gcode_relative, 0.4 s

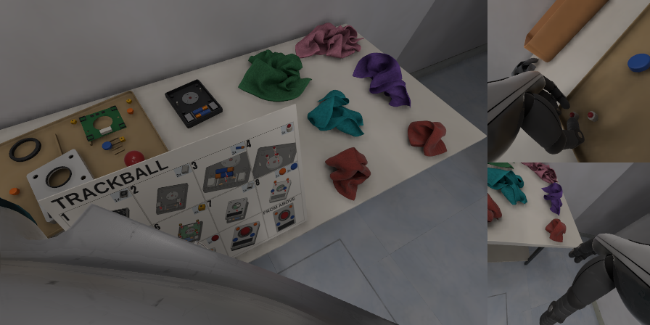R 392 -410 189, 0 0 -100, 100 0 0, 96, tips 15 -12 123, 21 106 124, 4 106 125. L -7 586 12, -5 5 -100, 70 -71 -7, 10, tips 17 -29 107, 18 -65 108, 6 -43 74. Base. Head 20 60. Camera 123 23 568, 47 17 -87, 34 -94 0

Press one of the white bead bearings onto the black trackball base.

T2 G91 G1 X0.7 Y0.2 Z-5.0 A0.0 B0.0 C0.0 S9.3
